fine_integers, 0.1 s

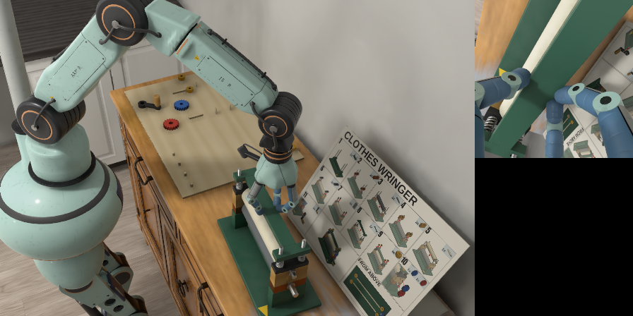R 384 -393 199, -1 -2 -100, 100 -6 -1, 22, tips 0 -34 146, 2 8 144, -11 8 142. Base. Camera -50 -1070 1061, 33 67 -67, 90 -44 1
38360,-39322,19854,22799,21441,-364,2157,0,-3416,14643,219,812,14366,-1138,778,14225,0,0,0

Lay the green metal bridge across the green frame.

38284,-39278,19838,22802,21448,-377,2478,0,-3716,14643,519,912,14366,-1438,878,14225,-1,-3,1
